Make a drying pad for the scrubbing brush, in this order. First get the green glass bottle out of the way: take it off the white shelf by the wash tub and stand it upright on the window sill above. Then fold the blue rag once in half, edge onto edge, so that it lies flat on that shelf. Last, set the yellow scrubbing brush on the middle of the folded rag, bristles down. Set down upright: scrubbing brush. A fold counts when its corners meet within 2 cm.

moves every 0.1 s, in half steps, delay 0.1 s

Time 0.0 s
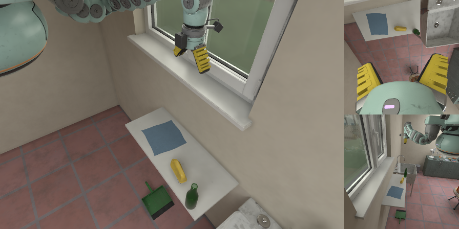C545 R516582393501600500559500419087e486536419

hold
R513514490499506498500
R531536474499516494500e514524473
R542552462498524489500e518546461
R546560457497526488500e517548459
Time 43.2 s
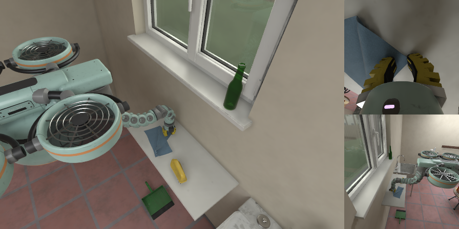C545 R498768472500600500595500532026e467706446

hold
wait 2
R496506498500500500490
R496506498500500500490
R499506498500500500490
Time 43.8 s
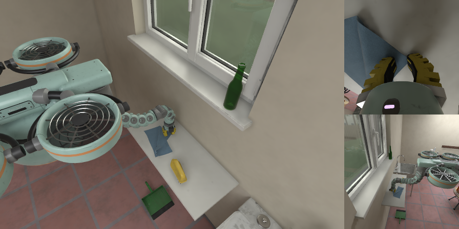C545 R498768471500600500595500532026e467706446

hold
hold
R496506498500500500490
R496506498500500500490
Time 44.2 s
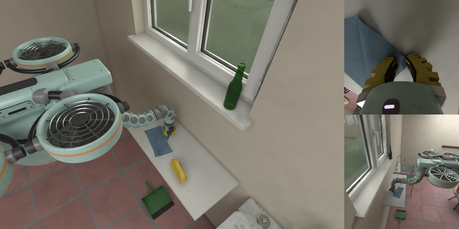C545 R498768471500600500595500532019e467706446

R497506499500500500492
R497504499500502500494
hold
R499504498
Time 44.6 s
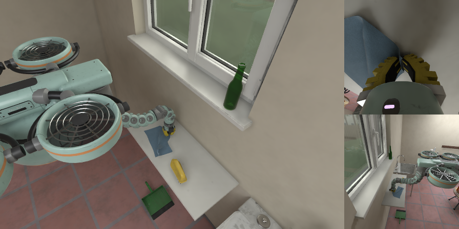C545 R498769471500600500595500531003e467707446

hold
hold
hold
hold
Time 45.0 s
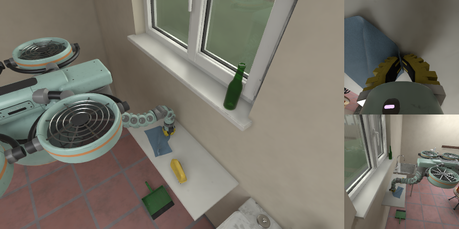C545 R498769471500600501595500531003e467706446

hold
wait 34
R493488500500506500500
R482460502500516500500
R470440504502524499500
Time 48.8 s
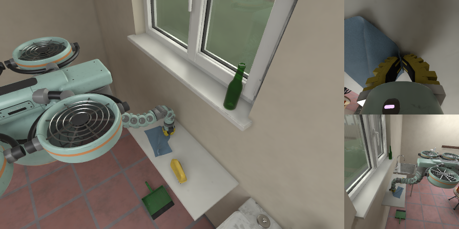C545 R498768471500600501595500530004e467706445

R459434506505528497500e496472455
R445446506506532499500e493470455
R431458507508534502500e488480461
R421474509507534503500
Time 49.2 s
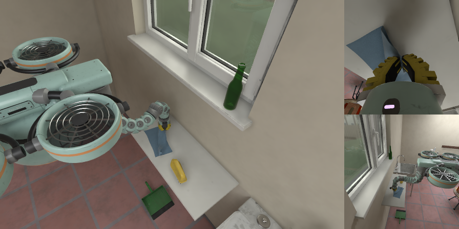C545 R489754472503600504599497510004e466701436

R419496510503536505500
R423522508499538506500e472518496
R433542506494538506500e474524507
R450550507493534504500
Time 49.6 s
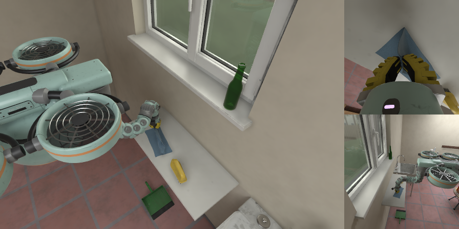C545 R472753474502600506599499483004e460702432

R466548507495524503500
R480538503497516502500
R492518502
hold
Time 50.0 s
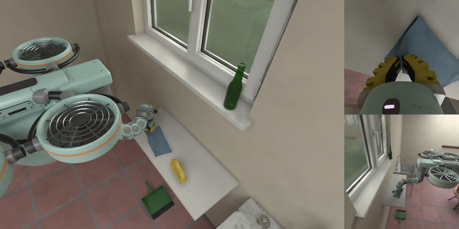C545 R464763475500600501593500464004e456708434

hold
hold
hold
R489500497
R479500496500500500529
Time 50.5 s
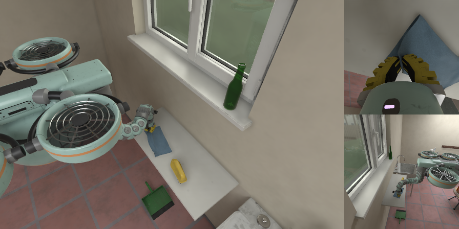C545 R464764475500600501593500463004e455709434

R485502498
R494502499
hold
hold
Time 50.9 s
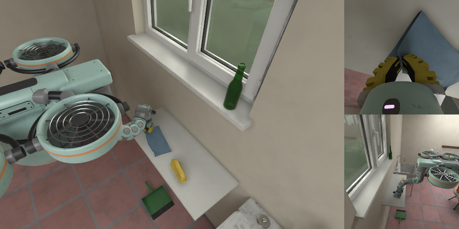C545 R461764475500600501593500463008e454709434

hold
hold
hold
R500496500
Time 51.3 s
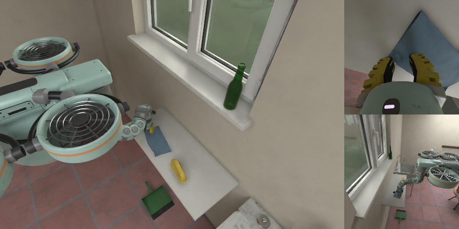C545 R461764475500600501593500463034e454709434

R500480500e509484499
R504464500e512476497
R519466493e515478493
R534480486500500500475
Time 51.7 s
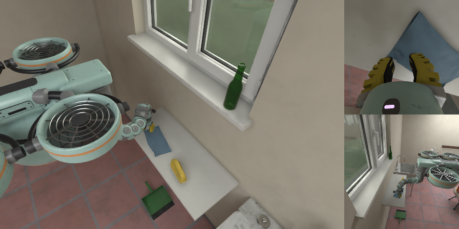C545 R461759475500600501593500463034e456706433

R542496481
R539504483
R523504491
hold
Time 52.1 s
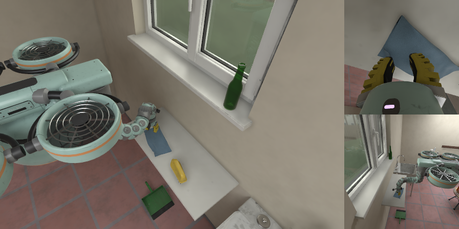C545 R469758471500600501593500463034e459704431

R500500500
hold
hold
hold
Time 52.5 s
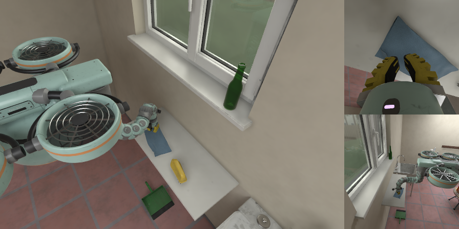C545 R470758471500600501593500463011e459704431

R474506511500510500535
R449514520500516500500
R454526517500512500500
R476534510500506500500
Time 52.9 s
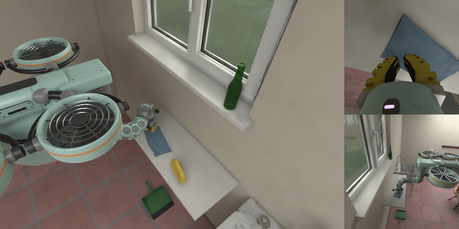C545 R465759473500600501591500458011e457706432

R490538506500504500500
R497534502
R501520497
hold
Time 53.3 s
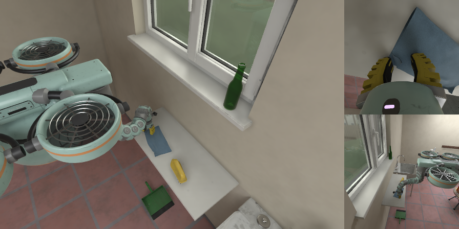C545 R461767474500600501589500454044e454710434

hold
R500500500502500499490
R498500501502500499490
R500500500500500500490
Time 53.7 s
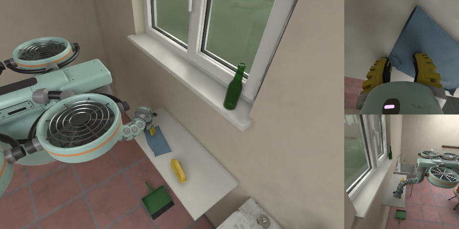C545 R462768474501600501589500455048e453711433

R501500502
R501500502500500500490
R498500501500500500490
R500502500500500500490
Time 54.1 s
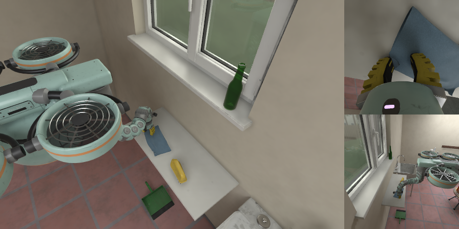C545 R462768474501600501589500454036e453711434

R500502500500500500490
R500500500500500500490
R499500498500500500490
R500500500500500500490
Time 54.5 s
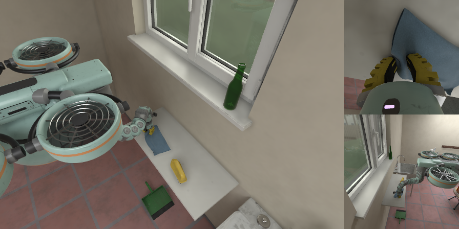C545 R462768474501600501589500454021e453711434

R500500500500500500491
hold
R500500500500500500497
hold
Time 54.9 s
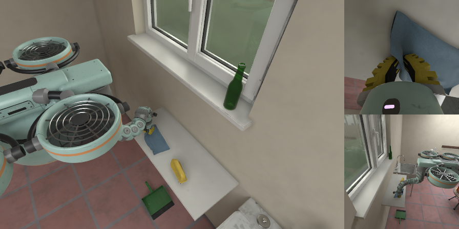C545 R462768474501600501589500455009e453711433

hold
R498500501
R497500502
R493500504
R491500505
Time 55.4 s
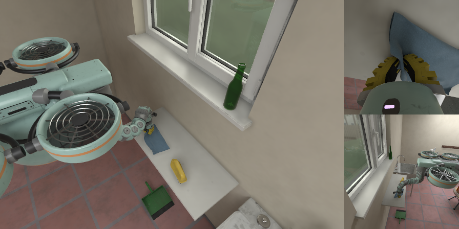C545 R461768475501600501589500454005e453711434

R492500502
R492500502
R493500504
R493500504
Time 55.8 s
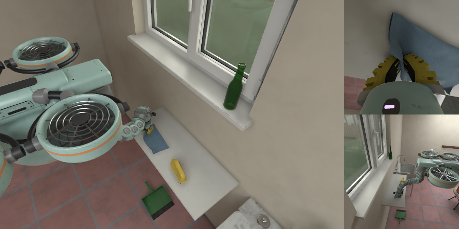C545 R459768475501600501589500455005e453711434

R495500503
R497500502
R498500501
R498496501
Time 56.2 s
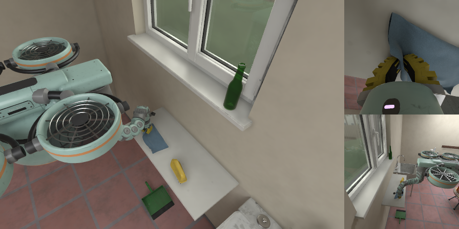C545 R458768476501600501589500454005e452711435

R496494500
R493492504
R490494504
R491498505
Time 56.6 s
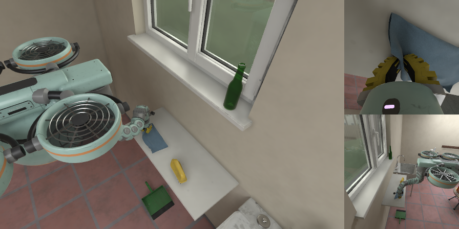C545 R457766477501600501589500455005e452711435

R490502504
R491504505
R491506505
R493506504
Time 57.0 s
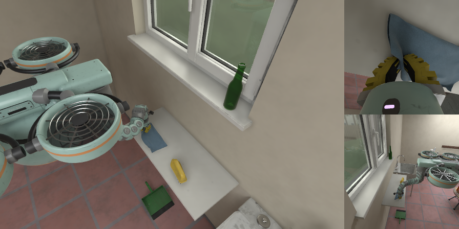C545 R455767478501600501589500455005e451712436

R495504503
hold
hold
hold
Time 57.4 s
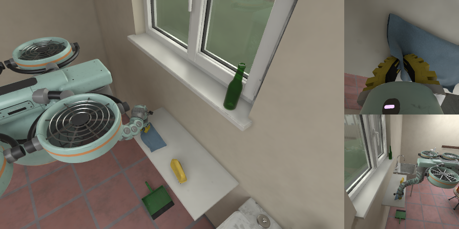C545 R454767478501600501589500455005e450712437

R500496500500500500504
R503474498e514480496
R509454495e526462493
R534462483e530464484
